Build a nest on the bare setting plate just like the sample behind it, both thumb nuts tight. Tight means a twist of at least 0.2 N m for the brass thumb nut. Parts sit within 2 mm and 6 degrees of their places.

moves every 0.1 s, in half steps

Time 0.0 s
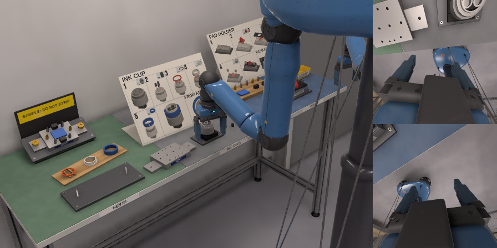C530 R679723713500600500593500536094e671675634 L516723606500600500593500536094e564689548

hold
R500494500 L500494500
R500480500e500482500 L500480500e500482500
R500466500e500464500 L500468500e501464499
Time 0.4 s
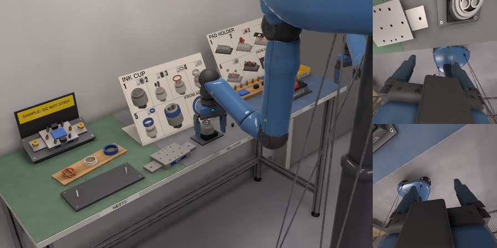C530 R679721713500600500593500536094e671673634 L516721606500600500593500536094e564688548

R500464500e500460500 L500464500e501460499
R500474497e500472500 L501474499e501472499
hold
L500498500
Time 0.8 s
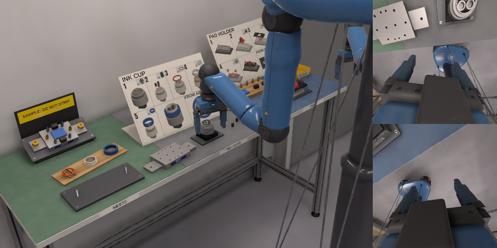C530 R679715713500600500593500536094e671667634 L516715606500600500593500536094e564681548

hold
hold
hold
R480500477500486500500 L529500510500510500500
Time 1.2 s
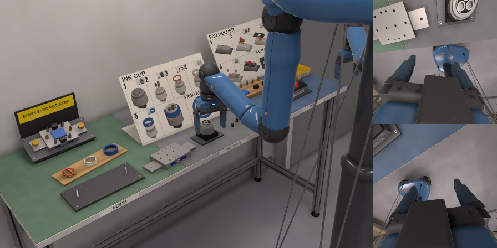C530 R679715713500600500593500537094e671667634 L517715607500600500594500535094e564682548

R461500454500472500500 L559502524500522500500
R453502445500466500500 L581504532500530500500
R452502443500464500500 L591506536500534500500
R452504443500464500500 L594506539501536499500
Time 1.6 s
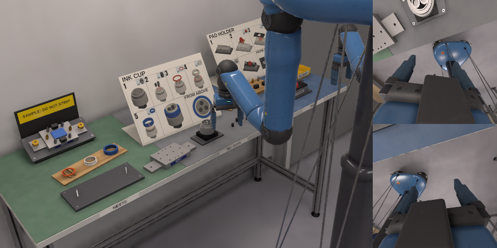C530 R668716700500600500580500560094e667673624 L535716614499600500599501512094e566682545

R450504445500466500500 L596506540501536499500
R450504445499466501500 L596506540501536499500
R450504445499464501500 L596506540501536499500
R452502443500464500500 L596506540500536497500
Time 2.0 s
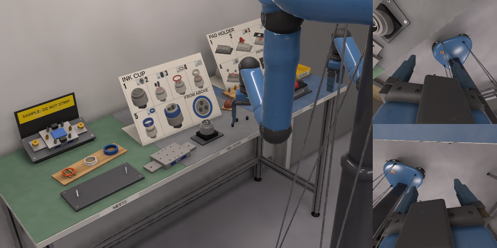C530 R657716688500600501560499580094e664678612 L556718623499600500599501485094e566682546

R452502443500466500500 L593504540500534497500
R452504443497466500500 L584504535501532499500
R450504445497464500500 L570504527501532499500
R450502445499464501500 L539502516500548500500
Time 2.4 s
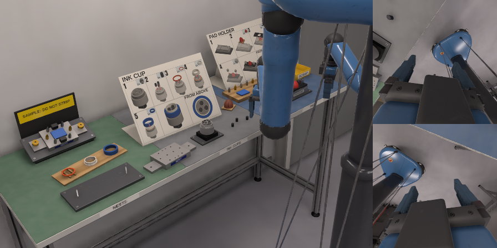C530 R646717675500600500537500593094e663680601 L572719630499600500591500459094e566681553

R450502442500466500500 L513500506500568500500
R450502442500466500500 L501498501500578497500
R450502442499464501500 L499498499500580497500
R450504442499464501500 L499500499500578500500
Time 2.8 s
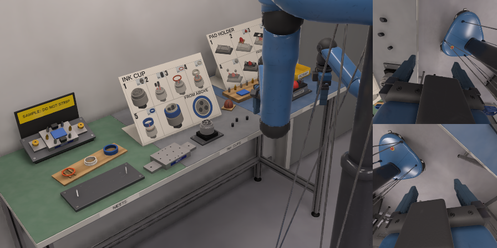C530 R635718662500600500510500599094e664681592 L573719631500600500553500415094e566681554

R450504445499466501500 L500500500501572501500
R450502445499466501500 L501500501500546500500
R450502445500464500500
R452504446500466500500 L500500500500502500500
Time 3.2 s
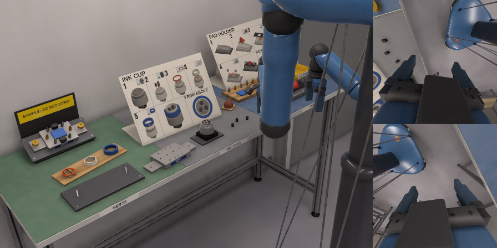C530 R626718651501600500486500599094e666682586 L573719631500600500528500404094e566681554

R458504451499470501500
R476500470499482501500
R492498491
R500500500
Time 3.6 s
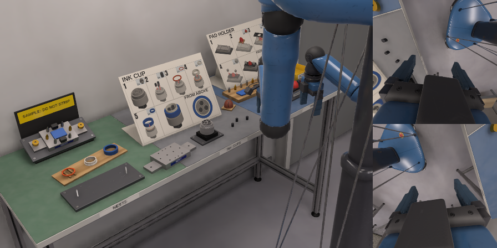C530 R620719644500600500472500596094e667682584 L573719631500600500528500404094e566681554

hold
hold
hold
B501502502
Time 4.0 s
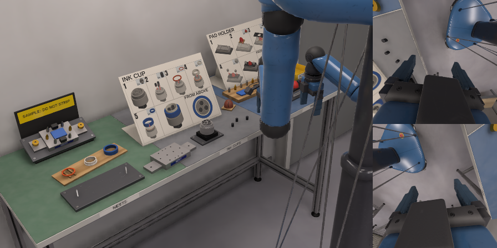C530 R620719644500600500472500596094e667682584 L573719631500600500528500404094e566681554

B505509508
B510519517
B514529527
B518538535
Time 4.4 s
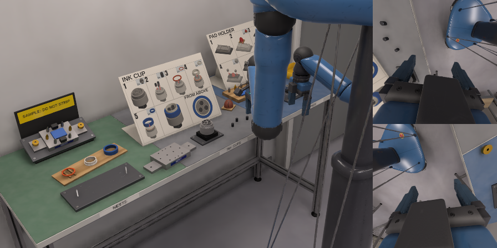C530 R604719645499600500466500594094e657682587 L558719628499600500534500406094e558681552

B521546541
L491500498 B524552547
B526556551
B527558553
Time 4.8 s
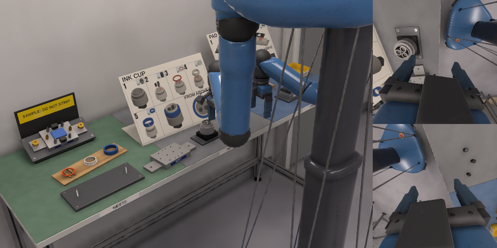C530 R563719642500600500453500588094e626682592 L520719619500600500548500412094e533681544

B526559554
B526558553
B525555550
B523550546
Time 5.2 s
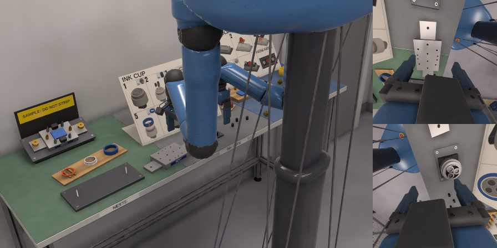C530 R525719633500600500441500581094e591682593 L486719604500600500560500420094e507681530

B521544541
B518537534
B513528526
B509518517
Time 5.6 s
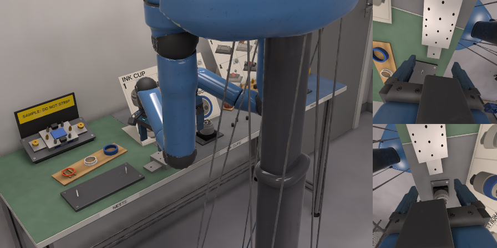C530 R496719622501600500432500573094e568682590 L460719589501600500568500427094e491681518

B504508508
hold
hold
hold
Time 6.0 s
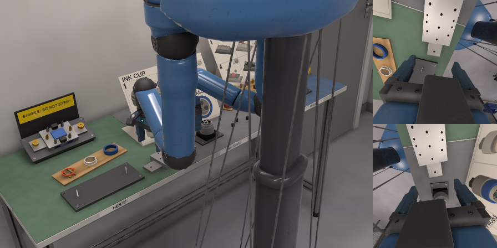C530 R496719622500600500431500573094e565682589 L460719588500600500569500427094e489681517

hold
hold
R494510497 L494510497
R497518497 L497518497
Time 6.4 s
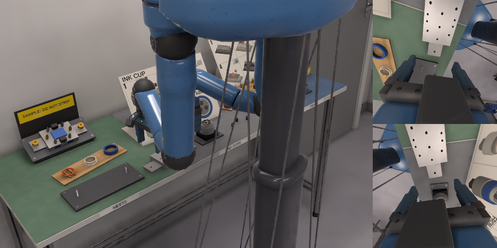C530 R495720622500600500431500573094e565682589 L459720588500600500569500427094e489681516

R501522499 L501522499
R500522500 L501522499
R499522499 L499520499
R499522499 L497522497
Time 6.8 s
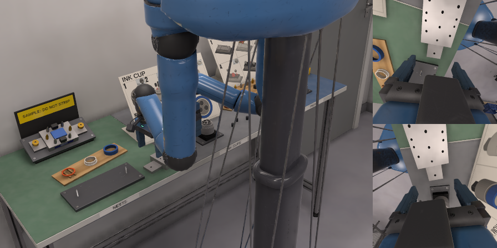C530 R495725621500600500431500573094e566682589 L459725587500600500569500427094e489682515

R496522499 L497522497
R496520499 L499522499
R499520499 L500520500
R501520499 L500520500
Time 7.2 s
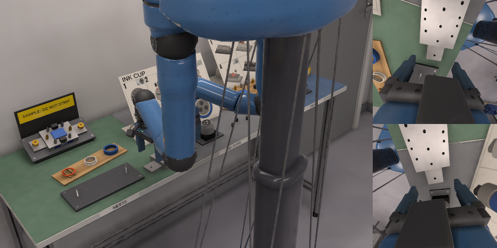C530 R494729621500600500431500573094e566682589 L459729587500600500569500427094e490682514

R500516500 L500516500
R500510500 L500510500
R500506500
L499502499
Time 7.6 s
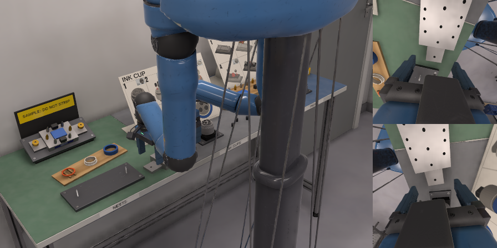C530 R494732621500600500431500573094e567682589 L459732587500600500569500427094e490682514

L500502500
R500502500
hold
R500500500 L500500500
hold
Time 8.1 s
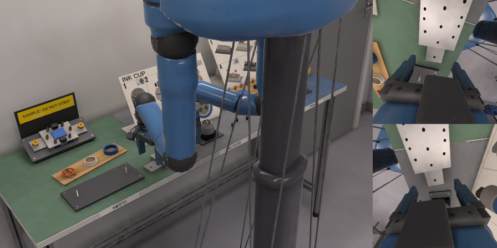C530 R494733621500600500431500573094e567682589 L459732587500600500569500427094e490682514

hold
R499512499500498500476 L499512499500498500476
R499526499 L499526499
R499534499 L500534500
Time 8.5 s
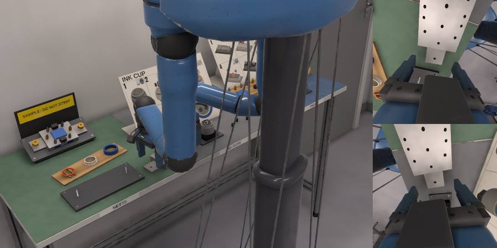C530 R494736621500600500431500572094e567682589 L458736587500600500569500428090e490682514

R499538499 L500536500
R499536499 L500536500
R500530500 L501530499
R500518500 L501518499
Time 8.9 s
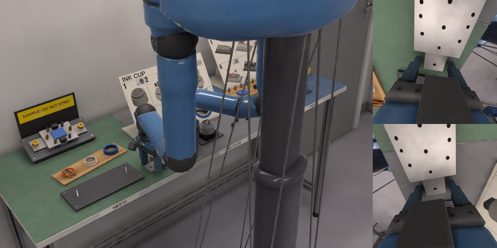C530 R494744621500600500431500572070e567682589 L458744587500600500569500428070e490682514

R500508500 L500508500
hold
L500500500
R500500500500500500460 L500500500500500500460
R500500500500500500460 L500500500500500500460
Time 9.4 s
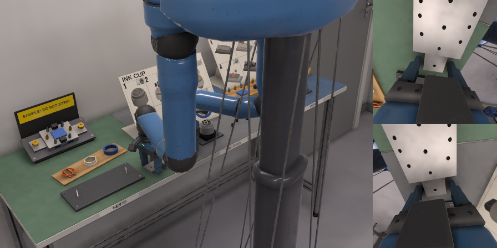C530 R494745621500600500431500572070e567682589 L458744587500600500569500428070e490682514

R500498500500500500460 L500500500500500500460
L500500500500500500460
R500500500500500500460 L500500500500500500460
R500500500500500500460 L500500500500500500490
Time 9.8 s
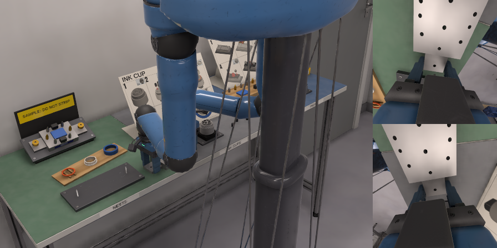C530 R494744621500600500431500572052e567682589 L458744587500600500569500428052e490682514

R500500500500500500490 L500500500500500500490
R500500500500500500490 L500500500500500500490
R500500500500500500490
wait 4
R500472500 L500470500
R500440500 L500440500
R500412500 L500412500
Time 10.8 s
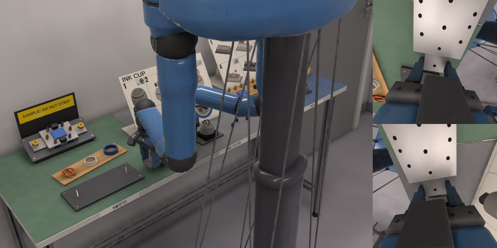C530 R494738621500600500431500572052e567682589 L458738587500600500569500428052e490682514

R496398496 L496398496
R475412480 L472410480500502500500
R450438463500502500500 L446436465
R431468451500504500500 L427466453500504500500
